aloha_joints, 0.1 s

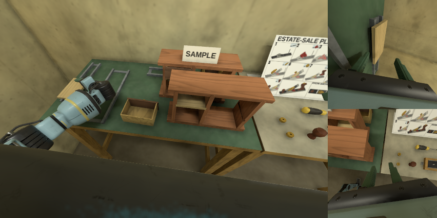R joints 69 82 -27 124 -95 89 19, 426 -403 304, 48 7 -87, 31 -94 10, 36. L joints 56 38 -47 79 -19 -93 4, 583 510 70, 35 88 -31, 11 29 95, 71. Torso joints 478. Base. Head 8 53. Camera 137 10 541, 60 8 -80, 14 -99 0
[0.973, 0.667, -0.822, 1.370, -0.337, -1.629, 0.072, 0.65, 1.212, 1.433, -0.471, 2.167, -1.651, 1.558, 0.324, 0.32, 0.478, 0.000, 0.000, 0.000, 0.138, 0.919]

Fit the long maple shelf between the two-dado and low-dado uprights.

[1.002, 0.636, -0.812, 1.252, -0.343, -1.600, 0.089, 0.65, 1.211, 1.434, -0.471, 2.167, -1.650, 1.556, 0.324, 0.32, 0.478, 0.000, 0.000, 0.000, 0.138, 0.919]
